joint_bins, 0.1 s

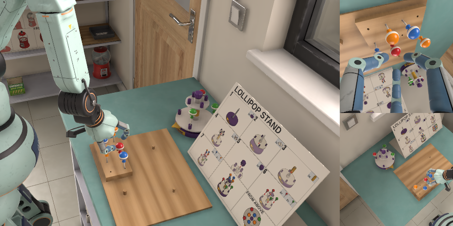R joints 41 25 143 -88 -31 0, 331 -132 130, 43 26 -86, 52 71 48, 34, tips 0 -25 146, 22 12 147, -22 13 147. Torso joints 320. Base. Camera 114 -968 911, 34 71 -61, 92 -38 6

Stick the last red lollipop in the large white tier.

128 129 128 130 128 126 62 128 128 128 128 128 128 128 128 128 128 128 128 128
